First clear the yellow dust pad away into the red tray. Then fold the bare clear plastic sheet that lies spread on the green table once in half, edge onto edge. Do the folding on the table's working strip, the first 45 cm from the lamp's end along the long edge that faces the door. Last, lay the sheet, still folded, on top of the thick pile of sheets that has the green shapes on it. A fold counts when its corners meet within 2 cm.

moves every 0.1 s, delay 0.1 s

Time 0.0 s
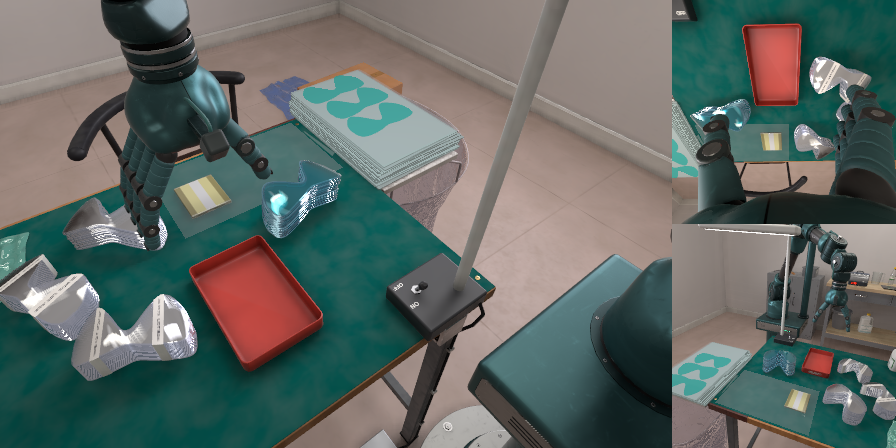C546 R462581339500600500418500442126t500424645i535574647m512574647r488574647l465574647

hold
Ri500503499l500503499
Ri500511495l500511495
Ri500517491l500517491
Ri500519489l500519489
Ri500516489l500516489
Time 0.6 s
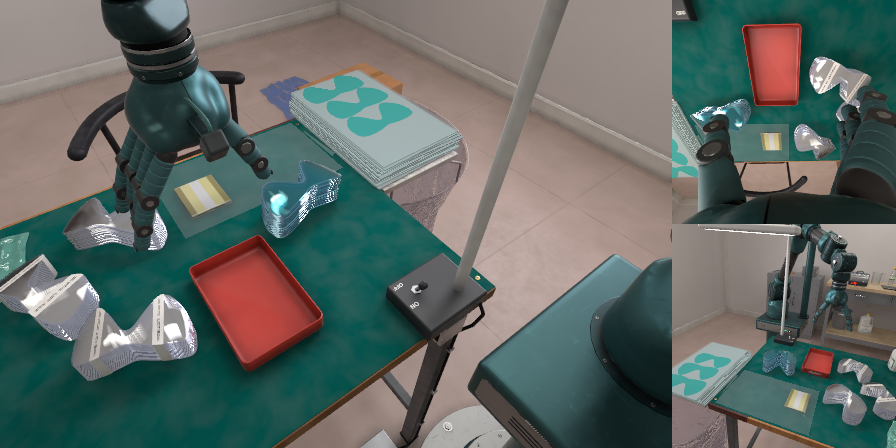C546 R462581339500600500418500443126t500424645i535586641m512574647r488574647l465586641

Ri500512491l500512491
Ri500508493l500508493
Ri500505496l500505496
hold
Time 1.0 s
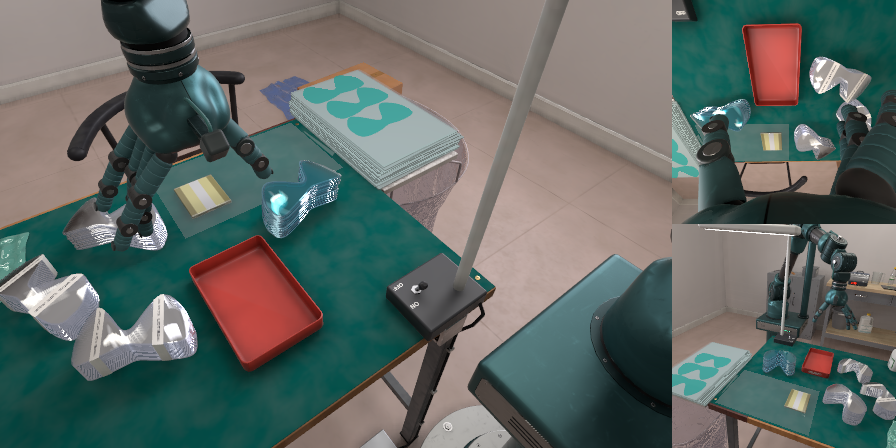C546 R462581339500600500418500443126t500424644i535601630m512574647r488574647l465601630

R497502501500505501500t500504500m500496500r500496500
R493505504501513501500t500507500m500493500r500493500
R488508507502522502500t500510500m500491500r500491500
R484511509503529504500t500510500m500490500r500490500
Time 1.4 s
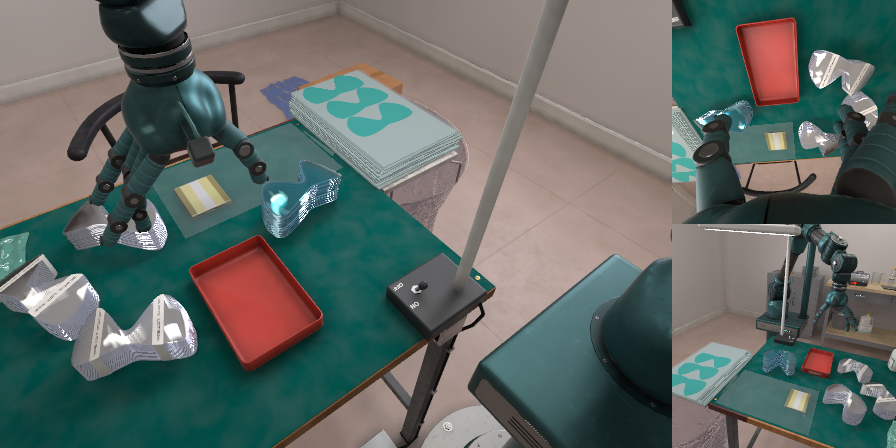C546 R460583340499600501412500453121t500429645i535603629m512568647r488568647l465603629

R481513511504535505500t500509499m500491499r500491499
R480514513503538506500t500508499m500496499r500496499
R480513515503539507500t500504500m500501500r500501500
R482512516503539508500t500504501i500498502m500493501r500493501l500498502
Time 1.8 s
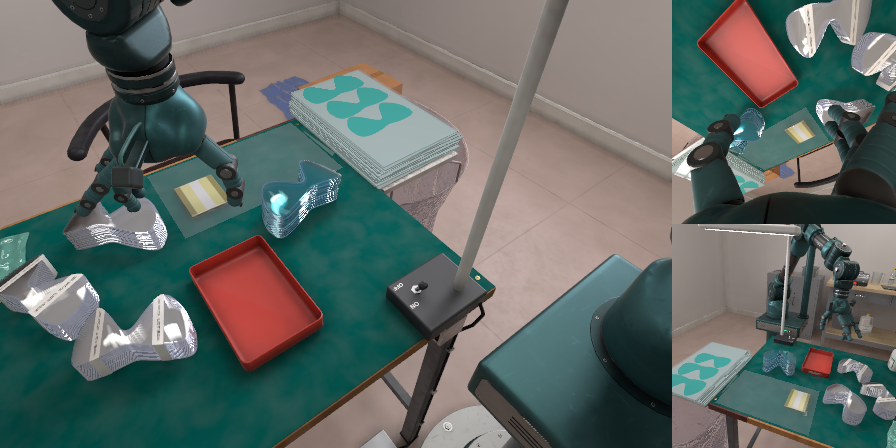C546 R452588345494600507400494504102t500439645i535603629m512558646r488558646l465603629

R483512516504539508500t500496499i500500501m500498500r500498500l500500501
R483512517504539509500t500500499
R485511518503539510500t500503500m500498500r500498500
R487510520503539511500t500515501i500497502m500490501r500490501l500497502
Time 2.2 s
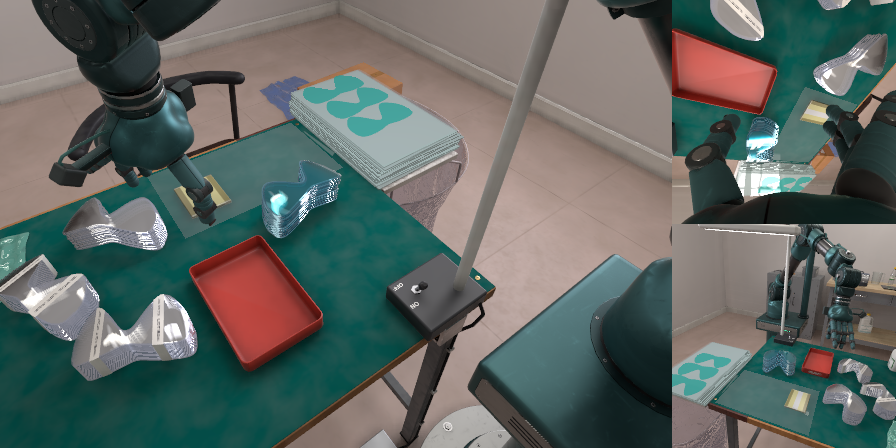C546 R444593353489598517420481557100t500438645i535602630m512556647r488556647l465602630

R488509522504538511500t500502500i500501499m500501500r500501500l500501499
R489508522504538512500i500503497l500503497
R491507523504538513500i500504496l500504496
R493506524504537513500i500504496l500504496
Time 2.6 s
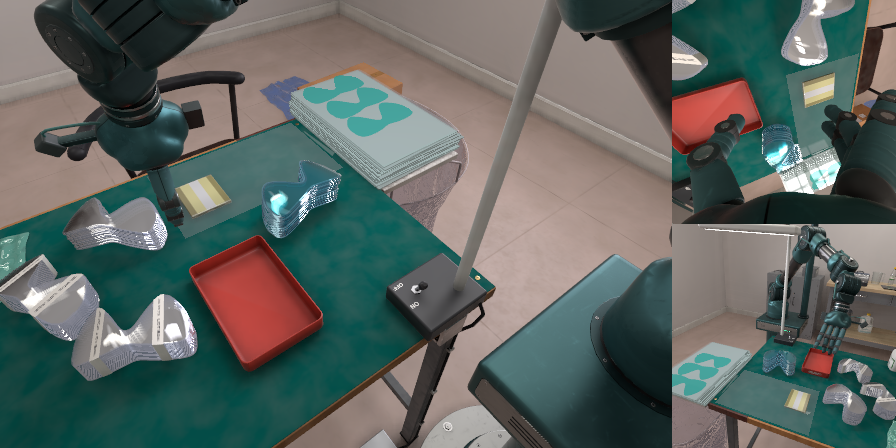C546 R440597362486595529467468589095t500443645i535600632m512555647r488555647l465600632

R494505525505537514500i500503498l500503498
R494505526505537516500i500502498l500502498
R496507527505536517500i500503497l500503497
R497508528506536517500
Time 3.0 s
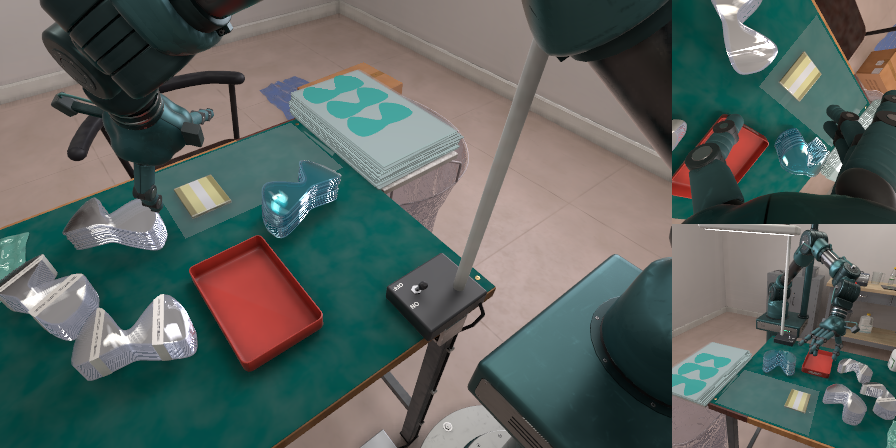C546 R437599373486590542525462589097t500442645i535601631m512557647r488557647l465601631

R498510530506536518500
R498514531506535519500
R498521533505532519500
R497531535504529518500
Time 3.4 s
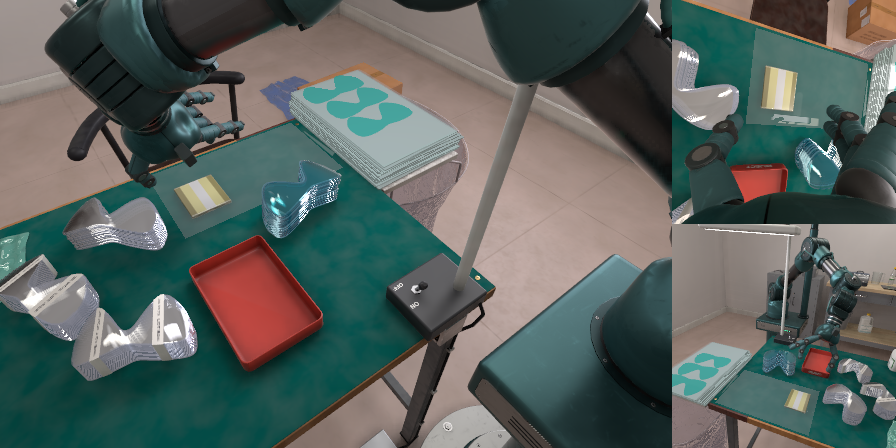C546 R436604386489582556574469560097t500441645i535603629m512557647r488557647l465603629

R497536533502523515500
R497538526501516511500
R498532519500510508500
R498524512500506505500
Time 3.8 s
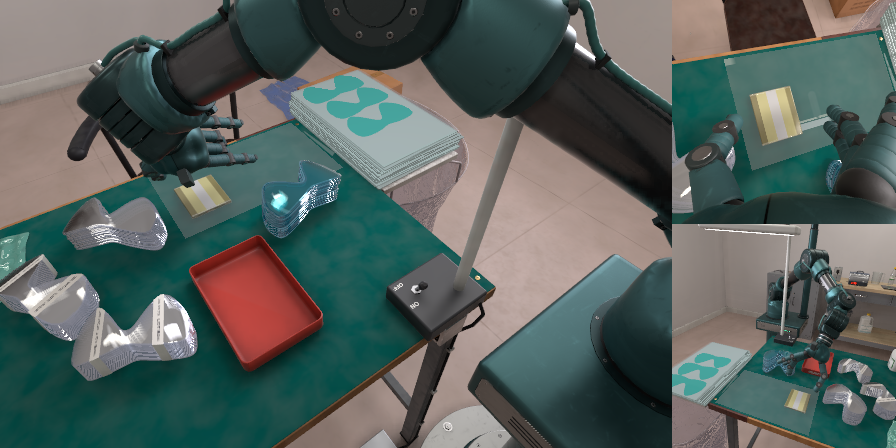C546 R435619399491579561593485533097t500441645i535603629m512557647r488557647l465603629

R499513507
R500505503500501501500
hold
hold
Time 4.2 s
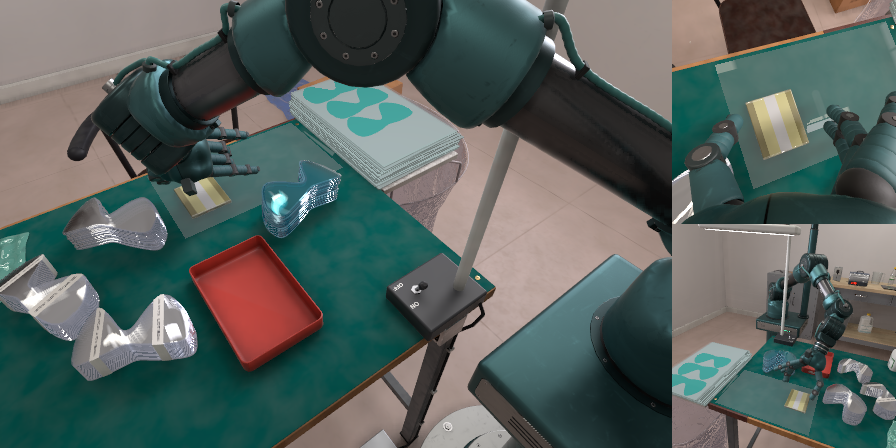C546 R435623402491579561595488529097t500441645i535603629m512557647r488557647l465603629

R500502499
R499511500
R498521500499500501500
R498524500
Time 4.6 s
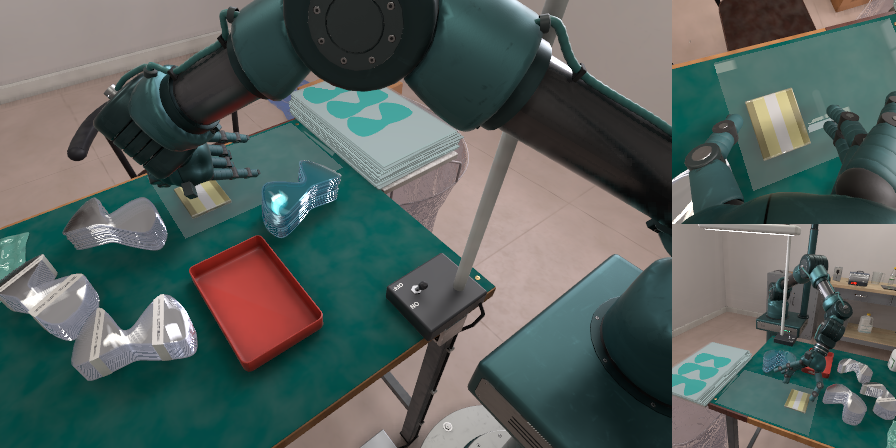C546 R435627402491579561595488529097t500441645i535603629m512557647r488557647l465603629

R499521500500500501500
R499517500
R500512500
hold
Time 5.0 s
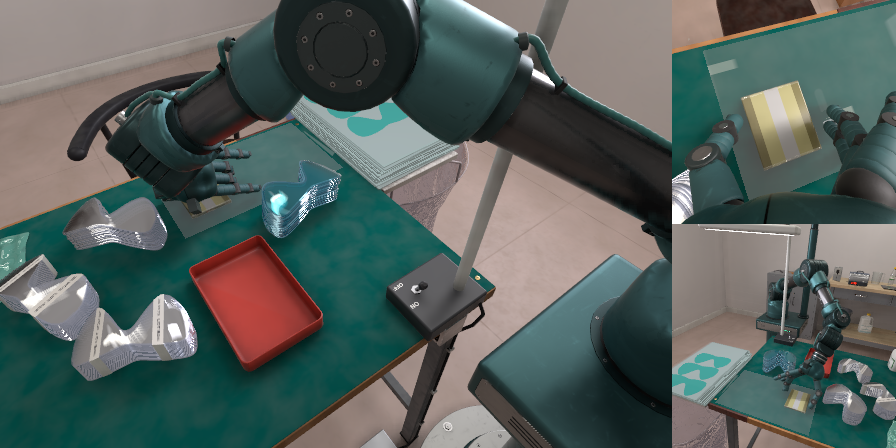C546 R434635402490579561595490529097t500441645i535603629m512557647r488557647l465603629

R500503500
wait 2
R501501500t500501500m500499500r500499500
R501499500500500499500t500504500m500495500r500495500
Rt500508500m500492500r500492500
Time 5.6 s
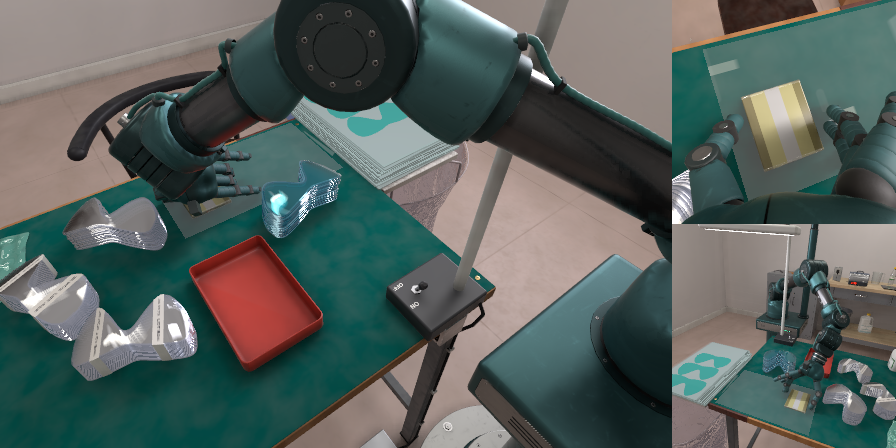C546 R434635402489579561595491529096t500442645i535603629m512556647r488556647l465603629

Rt500511500m500489500r500489500
Rm500489500r500489500
Rt500507500m500489500r500489500
Rt500506500m500489500r500488500
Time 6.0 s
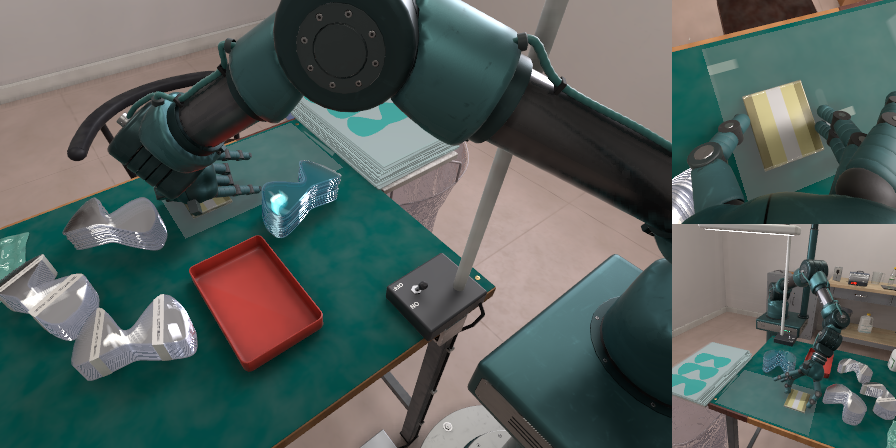C546 R434635402489579561595490529076t500450645i535603629m512544647r488545647l465603629

Rt500494500m500488500r500488500
Rm500488500r500497500
Rt500497500m500492500r500500499
Rt500509499i500498502m500498499r500496499l500498502
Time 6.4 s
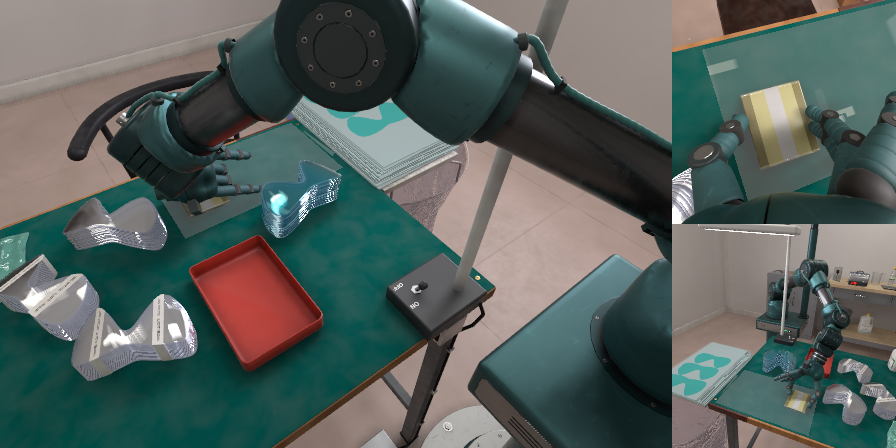C546 R434635402490579561595490529069t500447645i535603629m512531647r488537647l465603629

Rt500519499i500494505m500494498r500489499l500494505
Rt500524498m500491497r500484498
Ri500494505r500485498l500494505
R500500500t500515498i500494505l500494505
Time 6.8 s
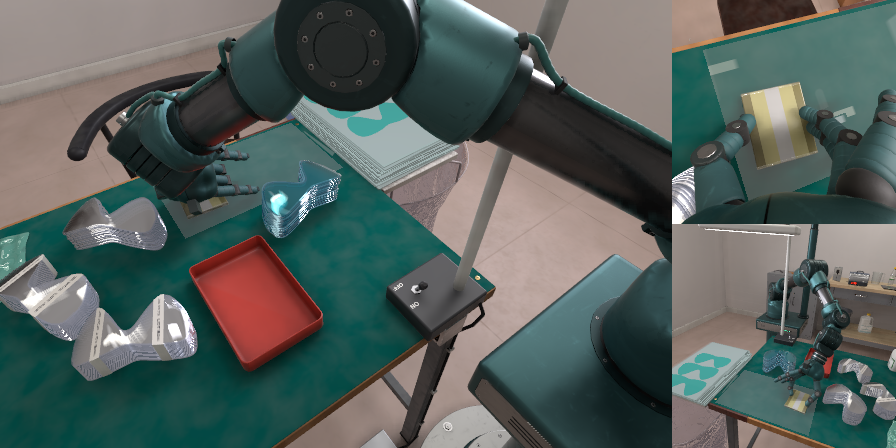C546 R434635402489579561595490530053t500458644i535598633m512523644r488535646l465598633

R500492500i500494505l500494505
R501481499i500493505l500493505
R502468494i500494504l500494504
R505462488
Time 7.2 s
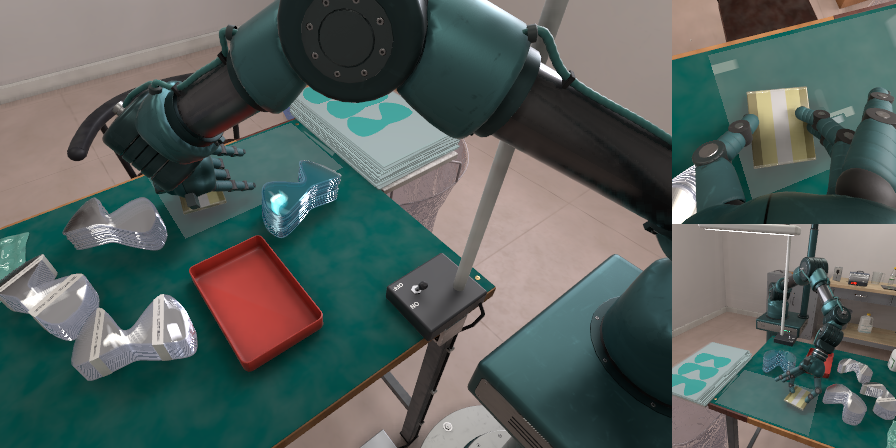C546 R434629401489579561595490530050t500460644i535591639m512520644r488536647l465591639

R509460480i500496502l500496502
R513461473499500500500
R518471464497500499500i500496502l500496502
R523482458496500499500i500495502l500495502
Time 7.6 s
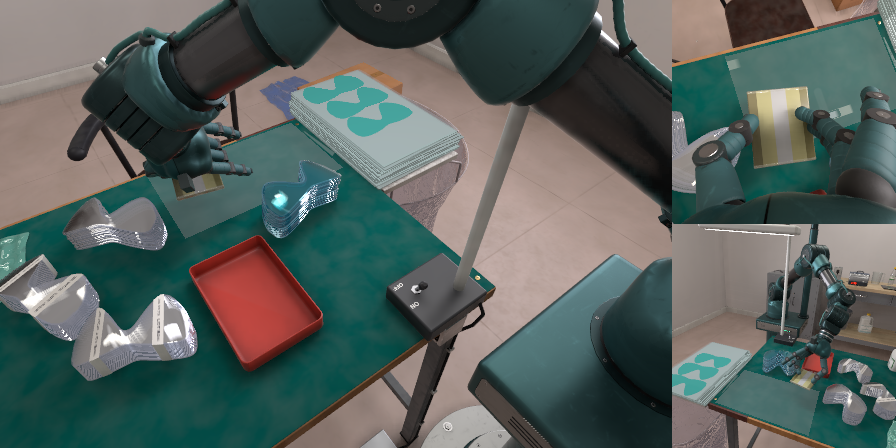C546 R439613392489579560595491530050t500461644i535585642m512520644r488536647l465586642

R527491453495499499500
R528496452494499498500i500495502l500495502
R528498451494500498500
R528499452494500498500
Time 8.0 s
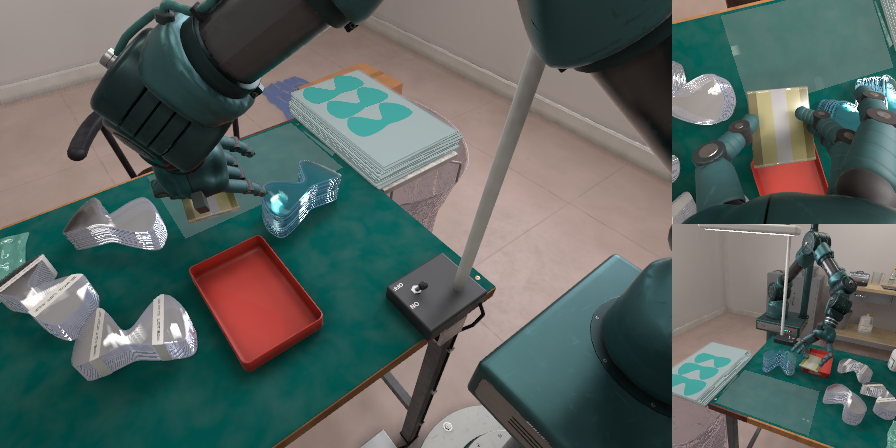C546 R450610372490584554594491532050t500461644i535580644m512520644r488536647l465580644

R527502453494500498500
R526506456494500498500
R524515461
R520523469498500499500
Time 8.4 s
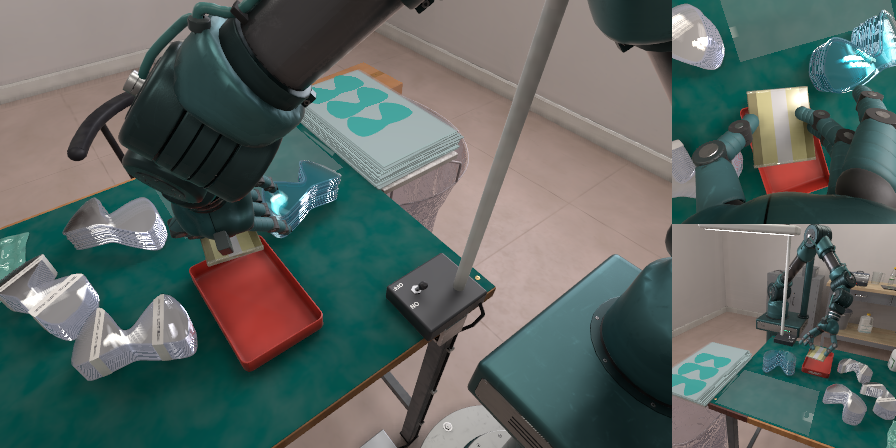C546 R461611353491587548594492532050t500461644i535579644m512520644r488536647l465579644

R516529475
R513531481499500500500
R509529487
R505526493
